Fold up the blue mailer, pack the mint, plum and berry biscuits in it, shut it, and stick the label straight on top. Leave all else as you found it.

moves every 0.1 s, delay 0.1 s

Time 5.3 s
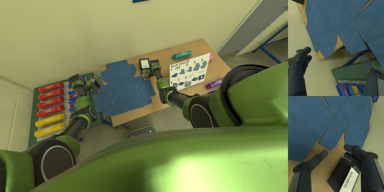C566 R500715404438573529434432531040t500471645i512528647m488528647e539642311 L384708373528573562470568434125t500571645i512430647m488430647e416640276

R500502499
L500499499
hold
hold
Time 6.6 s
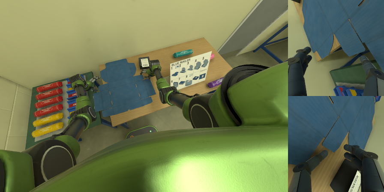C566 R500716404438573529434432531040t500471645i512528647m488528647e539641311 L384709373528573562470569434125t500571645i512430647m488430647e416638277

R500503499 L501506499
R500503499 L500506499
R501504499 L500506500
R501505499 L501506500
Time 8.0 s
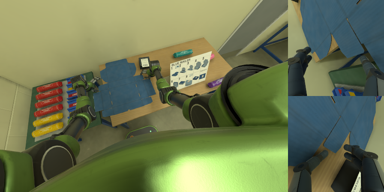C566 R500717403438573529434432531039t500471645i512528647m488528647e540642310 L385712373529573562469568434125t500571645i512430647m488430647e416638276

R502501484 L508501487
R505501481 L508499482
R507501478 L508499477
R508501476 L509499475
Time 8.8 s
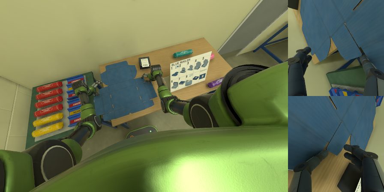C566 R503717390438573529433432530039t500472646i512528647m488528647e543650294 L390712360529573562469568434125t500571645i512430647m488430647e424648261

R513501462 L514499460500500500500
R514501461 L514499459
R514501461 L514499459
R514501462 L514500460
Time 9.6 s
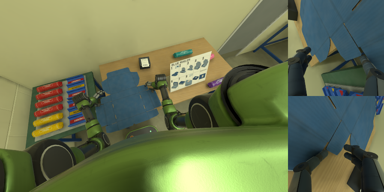C566 R512717366438573529433432530040t500471645i512528647m488528647e548656269 L400712333528573562469568434125t500571645i512430647m488430647e438656237

R510501471 L511500470
R509501474 L509500473
R509501475 L509500475
R508501477 L508499476
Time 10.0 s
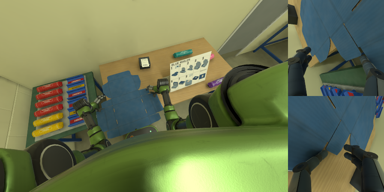C566 R515717357438573529434432530040t500470645i512528647m488528647e550656260 L403712323529573562469568434125t500571645i512430647m488430647e444656229

R506501483t500496501 L506499483
hold
hold
hold
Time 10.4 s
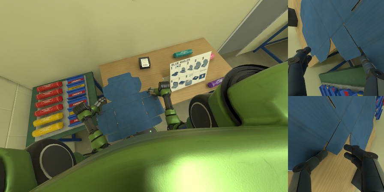C566 R516717352438573529434432530040t500470645i512528647m488528647e550656256 L405712318529573562469568434125t500571645i512430647m488430647e446656226

hold
hold
hold
R501498501t500497501 L498489500
R501495502 L497479502t500499500i500501500m500501500
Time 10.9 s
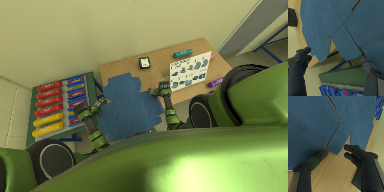C566 R516717352438573529433432530040t500471645i512528647m488528647e550656256 L405712318529573562469568434125t500571645i512430647m488430647e446656226

R501491504t500497501 L504473502500502500500t500495501i500504501m500504501
R501490505t500499500 L516475500500504499500t500497500i500503500m500503500
R502489505t500502500 L530481497501505497500t500495501i500504501m500504501
R501489504t500502499i500499500m500499500 L538487495502506496500t500488503i500509502m500509502
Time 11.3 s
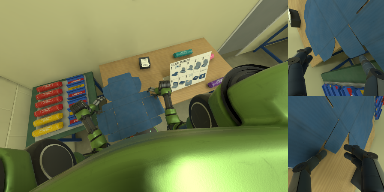C566 R517714353438573529434432531043t500468646i512528647m488528647e550656257 L407704318531573561468568434118t500568646i512433647m488433647e447656225

R496489502500499500500t500503500 L541492493502506496500t500499500i500501500m500501500
R490490500500498500500t500502500 L541494492502507496500t500494501i500505501m500505501
R485491497500497500500t500502500 L539495491502506495500t500503498i500499499m500499499
R481492495500497500500i500499500m500499500 L536496491502506495500t500500499i500502499m500502499
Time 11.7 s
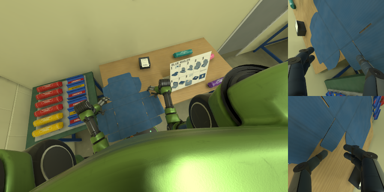C566 R515711354438573528433432530039t500471646i512527647m488527647e550656259 L421701316538570560466571438108t500562647i512437648m488437648e450656219

R479493493500497500500t500502500 L534497490503505495500t500500499
R479494493500496501500 L532498489503504496500t500498499i500502499m500502499
R479495493500496501500i500499500m500499500 L530499488503504496500t500497499i500503499m500503499
R479496494500495501500t500502500 L528499488503504496500t500497500i500504500m500504500
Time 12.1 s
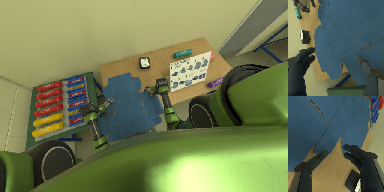C566 R507709352436573525432432527036t500473646i512526647m488526647e550656259 L434700313545566560467575442104t500561646i512440647m488440647e452654212

R478496494500495500500i500499500m500499500 L527500488504503496500t500496500i500505500m500505500
R478497494500494500500 L525500488504503496500t500495500i500505500m500505500
R478498494500494501500i500498500m500498500 L524501487504503496500i500505500m500505500
R479498494499494501500t500501500i500499500m500499500 L523501487504503496500t500496500i500505500m500505500
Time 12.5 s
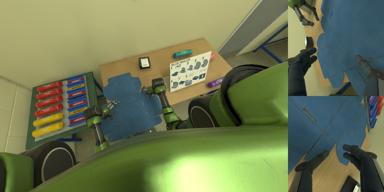C566 R500708351435573521431432523034t500474646i512525647m488525647e550656261 L442700309550562561468578446094t500556646i512445647m488445647e454653205

R478499494499494501500t500505498i500497499m500497499 L523502486504503496500t500495500i500505500m500505500
R478499494499493500500t500501500i500499500m500499500 L522501486505502496500t500495500i500505500m500505500
R478500494500493500500t500504499i500497499m500497499 L521502486505502497500t500495500i500505500m500505500
R478500495500492500500t500500501i500498500m500498500 L520502486505502497500t500495500i500505500m500505500
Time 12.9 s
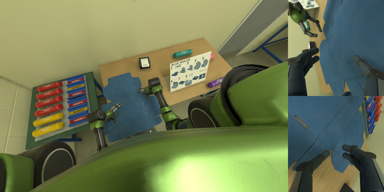C566 R491708348433573515429432518029t500477645i512523646m488523646e549656263 L451701304555556562470583452082t500551646i512451647m488451647e456650198

R478500495500493501500t500504499i500497499m500497499 L520502486505503497500t500495500i500505500m500505500
R478500495500493501500t500500501i500498500m500498500 L520502486505503497500t500495500i500505500m500505500
R478500494500493501500t500503499 L520503485505503497500t500495500i500505500m500505500
R478500494500492500500t500500501i500499501m500499501 L520502486505503497500t500495500i500505500m500505500
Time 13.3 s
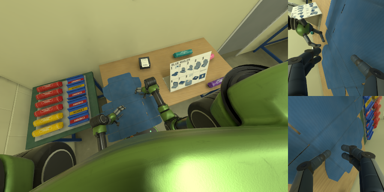C566 R485708347432573510428431512025t500479645i512521646m488521646e547656266 L457702301558551563471586457073t500546646i512456647m488456647e456647191

R478499494500493500500t500503499i500499500m500499500 L521502485506503497500t500495500i500505500m500505500
R478499494500493500500t500500501i500499500m500499500 L521502486506503497500t500495500i500505500m500505500
R478499494500493500500i500499500m500499500 L522502486506503497500t500495500i500505500m500505500
R479499494500493500500t500499500i500501500m500501500 L522502486506504497500t500495500i500505500m500505500
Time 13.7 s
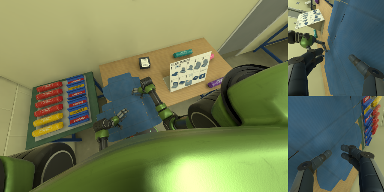C566 R477708345432573504428431506023t500480645i512520646m488520646e545656269 L464702296562545564473589464061t500540646i512461647m488461647e455644184

R478498494501494500500t500504499i500498500m500498500 L523501486506504498500t500495500i500505500m500505500
R479498494501494500500t500501499i500501500m500501500 L524500486506504498500t500495500i500505500m500505500
R478497494501494500500t500504499i500498500m500498500 L526499487506505498500t500495500i500505500m500505500
R480496494501495500500t500499500 L525499487506505498500t500495500i500505500m500505500
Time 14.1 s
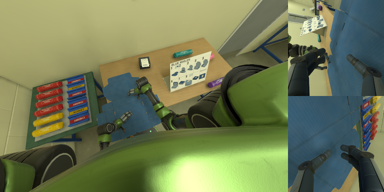C566 R468707343432573499427432499021t500482645i512520646m488520646e542656272 L473703291567538564474592472049t500534646i512468647m488468647e449641178

R486497495t500503500i500498500m500498500 L518499491505504498500t500498500i500502500m500502500
Rt500506499i500495499m500495499 Lt500490498i500507499m500507499
R498499499500499500500t500499500i500499500m500499500 Lt500497499i500502499m500502499
Rt500497501 Lt500490498i500508499m500508499
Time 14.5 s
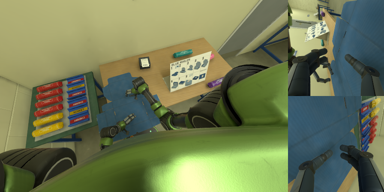C566 R465707342432573497427432497014t500486644i512517646m488517646e541655273 L478702289570534563475594477039t500528645i512472646m488472646e445640176

Rt500495501i500502501m500502501 Lt500503501i500499501m500499501
hold
hold
L501500500
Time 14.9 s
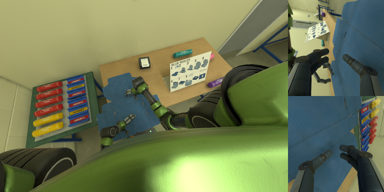C566 R465707342432573497427432497020t500481645i512518647m488518647e541655273 L478702289570534563475594477038t500528645i512473647m488473647e445640176

R501500499 L501501500
hold
hold
hold
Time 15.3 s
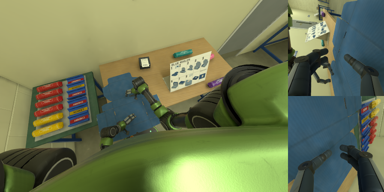C566 R465707342432573497427432497020t500481645i512518647m488518647e541655273 L478703289570534563475594477040t500529646i512472647m488472647e445640176

B499500500
B491501502
B477503505
B461505508
B450506510
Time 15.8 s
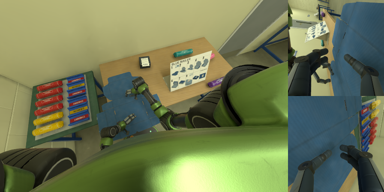C566 R465707340432573496427432497020t500481645i512518647m488518647e542655267 L478703287570534563475594477040t500529646i512472647m488472647e446639169

B445507512
B447506511
B456505509
B471503506
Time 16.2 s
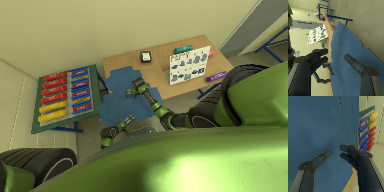C565 R465706343432573497427432496020t500481645i512518647m488518647e541655274 L478702290570534563475594478040t500529646i512472647m488472647e445640176

B488502503
hold
hold
hold
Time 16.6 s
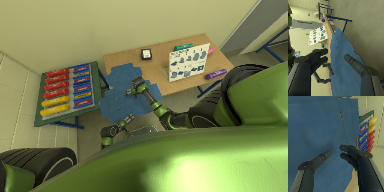C566 R465707342432573497427432497020t500481645i512518647m488518647e541655273 L478703289570534563475594477040t500529646i512472647m488472647e445640176

hold
hold
hold
hold
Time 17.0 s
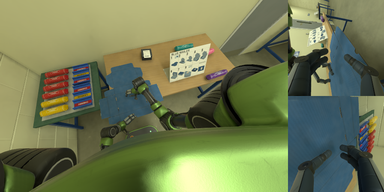C566 R465707342432573497427432497020t500481645i512518647m488518647e541655274 L478703289570534563475594477040t500529646i512472647m488472647e445640176

hold
hold
hold
hold
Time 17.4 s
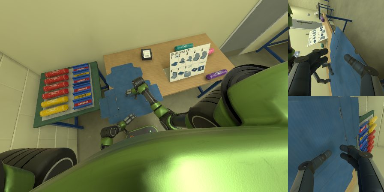C566 R465707342432573497427432497020t500481645i512518647m488518647e541655273 L478703289570534563475594477040t500529646i512472647m488472647e445640176

hold
R501503499 L490508499496504504500
R500507499 L481516496491509507500
R500510500 L479523485485512506500
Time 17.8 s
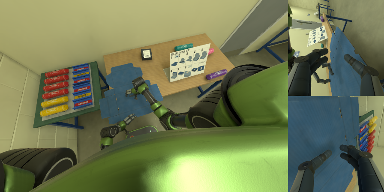C566 R465707342432573497427432497020t500481645i512518647m488518647e541655274 L476704289570537561472593476040t500529646i512472647m488472647e449641179

R500510500 L487526474483512501500
R501510500 L501532477490505497500
R501510499 L512538491500498495500
R500510498 L518540510511490496500
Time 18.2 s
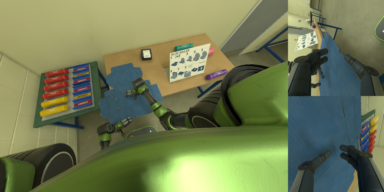C566 R465711342432573497427432497020t500481645i512518647m488518647e541655273 L472714282575546547468588465040t500529646i512472647m488472647e454644183

R500511498 L518535523517487498500
R500514499 L511519528514489499500
R500517500 L502504527508493500500
R501518500 L495493526
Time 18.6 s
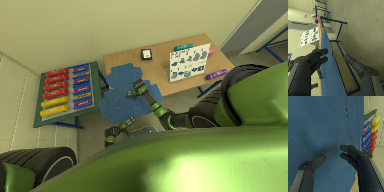C566 R465715342432573497427432497020t500481645i512518647m488518647e541655274 L478724290570535562475594476040t500529646i512472647m488472647e445645185

R501516500 L493489523
R501511499 L496481516
L498475507
Rt500493503 L499470504
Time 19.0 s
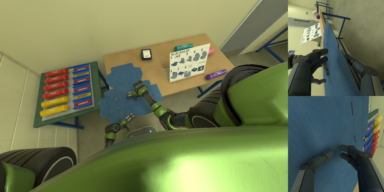C566 R465720342432573497427432497013t500488643i512518647m488518647e540655274 L475719297569534564475594477040t500530646i512472647m488472647e446647188

Rt500490504 L498468506
Rt500488505 L496469512
R500505498500500500500t500485505 L495471518t500495499
R500506498t500482506 L493474525t500492499
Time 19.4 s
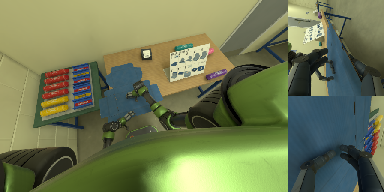C566 R465719343432573497427432496010t500491642i512518647m488518647e540655275 L475710299569535563475594476046t500535646i512472647m488472647e447646187

Rt500480506 L492478530t500490499
Rt500478507 L491485534t500489499
Rt500477506 L490491535t500489499
Rt500476506 L490498535t500489498
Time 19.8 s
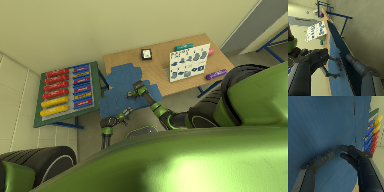C566 R464719343432573498427432496013t500487644i512518647m488518647e540655275 L472704309569535563475594476043t500533646i512472647m488472647e448649194

Rt500476505 L490503535t500489498
Rt500476504 L491511532t500492498
Rt500476504 L492515529t500496499
Rt500475504 L494513520t500499500
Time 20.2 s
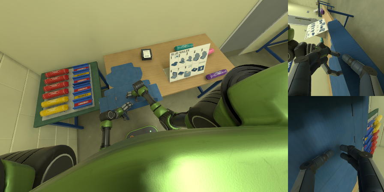C566 R464719343431573498427431496016t500485645i512518647m488518647e540655275 L469706318569534563475594476033t500522644i512472647m488472647e448653205

Rt500475504 L497508511t500503501
Rt500475504 Lt500505502
Rt500474504 Lt500508502
Rt500474504 Lt500510502
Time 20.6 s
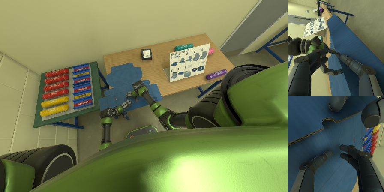C566 R464719343431573498428431496017t500483645i512518647m488518647e540655275 L468708321569534563475594476031t500520644i512472647m488472647e447654207

Rt500473504 Lt500512502
Lt500513503
Rt500473504 Lt500514503
Rt500472504 Lt500515503
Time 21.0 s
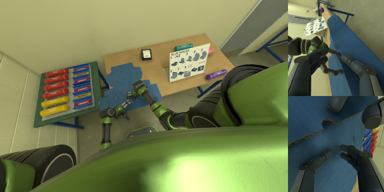C566 R464719343431572498428431496018t500483645i512518647m488518647e540655275 L468708321569534564475594477033t500522644i512472647m488472647e447654207

Lt500516503
Rt500471504 Lt500517503
Lt500518503
Lt500519502
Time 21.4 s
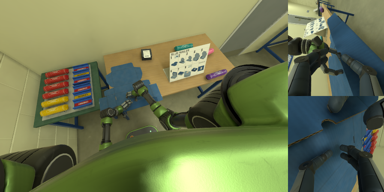C566 R464718343431572498428431496018t500483645i512518647m488518647e540655275 L468707322569534564475594477034t500524645i512472647m488472647e447654208

Rt500470504 Lt500520502
Rt500470503 Lt500521502
Lt500521502
Rt500470503 Lt500521502
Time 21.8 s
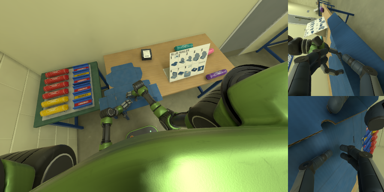C566 R464718343431572498428431496019t500482645i512518647m488518647e540655275 L468707322569534564475594477036t500525645i512472647m488472647e447654208

Rt500470503 L500504499t500522502
Rt500470503 L504496487t500523502
L509489472t500523501
Rt500469503 L514489459
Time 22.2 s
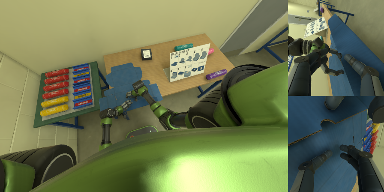C566 R464718343431572498428431496019t500482645i512518647m488518647e540655275 L470705316569534564475594477053t500542647i512472647m488472647e448652203

L514492454t500509500
R504506497 L501481463498500503500t500501500
R504502497 L485465479495501506500t500502499
R505498497t500469503 L470460504494503511500t500492499
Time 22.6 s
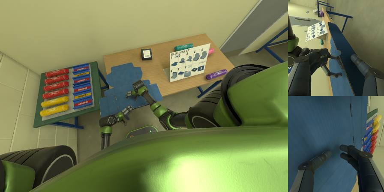C566 R464717343431573498428431496023t500477646i512518647m488518647e540655275 L469697305567539562471592474058t500547646i512472647m488472647e450648190

R505496497t500472503 L460468523493506515500t500490500
R504495497 L453483536494506516500t500489500
R503495496500499498500t500481502 L449496540494505514500t500488500i500501500m500501500
R504494489501496497500t500486501 L446506539494503511500t500499499
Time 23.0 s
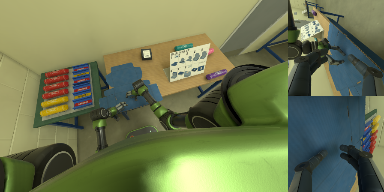C566 R464715342432573497427432496034t500466648i512518647m488518647e541655274 L455691313564553556455584471047t500536646i512472647m488472647e451653205

R505494481502493495500t500491501 L446511537495502508500t500494499i500506499m500506499
R506493474502490494500t500497500 L446514535496502507500t500496500i500501500m500501500
R506493471502489494500t500504500 L447516534496502506500
R507493471502488495500t500514498 L446518533496501505500t500495500i500498500m500498500
